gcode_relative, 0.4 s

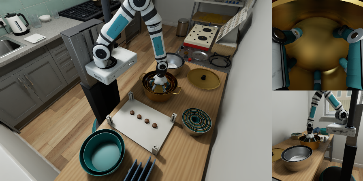R 370 216 27, 0 0 -100, 16 99 0, 106, tips 0 -61 147, 58 -18 147, 36 49 147, -36 49 147, -58 -19 147. Base. Camera 706 -472 835, -43 52 -74, 79 61 -3

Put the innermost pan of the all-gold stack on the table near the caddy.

G91 G1 X0.0 Y0.0 Z0.0 A0.0 B0.0 C0.0 S142.2
M100 (thumb) 0.0 -14.0 -0.9
M100 (index) 16.1 -5.9 -0.5
M100 (middle) 10.1 13.4 -1.5
M100 (ring) -11.1 14.8 -1.5
M100 (little) -16.8 -5.3 -1.5
